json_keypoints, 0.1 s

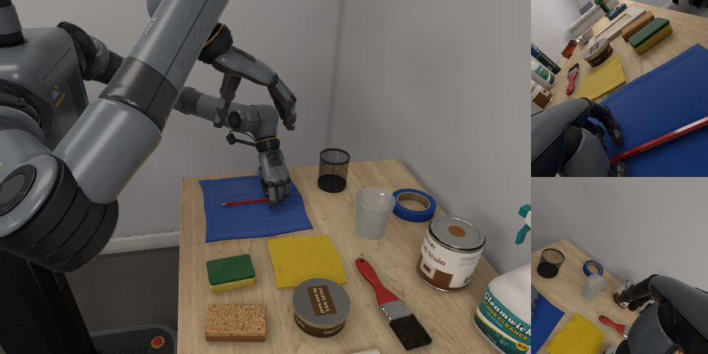R 474 -161 345, 0 0 -100, 100 0 0, 96, tips 17 -13 122, 29 106 124, 6 107 125, -18 107 121. L 542 35 6, -1 0 -100, -23 97 0, 10, tips 17 -28 107, 26 -65 109, 6 -44 75, -13 -40 67. Camera 392 -789 642, 14 82 -55, 99 -16 0
{"right": {"points": [474.1, -161.4, 464.9, 416.0, -161.4, 344.9, 532.0, -161.4, 344.9], "thumb": [16.8, -12.6, 122.0], "index": [29.1, 105.9, 123.5], "middle": [5.6, 106.9, 124.6], "ring": [-18.0, 106.8, 121.1]}, "left": {"points": [543.5, 35.1, 126.1, 539.0, 49.9, 6.1, 545.8, 20.6, 6.0], "thumb": [17.0, -27.8, 107.5], "index": [25.6, -65.0, 109.2], "middle": [5.6, -43.7, 75.1], "ring": [-13.1, -40.2, 67.0]}}

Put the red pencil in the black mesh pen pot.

{"right": {"points": [474.3, -161.2, 464.8, 416.2, -161.2, 344.8, 532.2, -161.2, 344.8]}, "left": {"points": [543.7, 35.1, 126.0, 539.7, 47.7, 6.0, 545.5, 22.7, 5.9], "thumb": [17.0, -31.3, 107.5], "index": [25.1, -61.0, 109.2], "middle": [5.6, -43.8, 75.2], "ring": [-13.1, -40.2, 67.1]}}
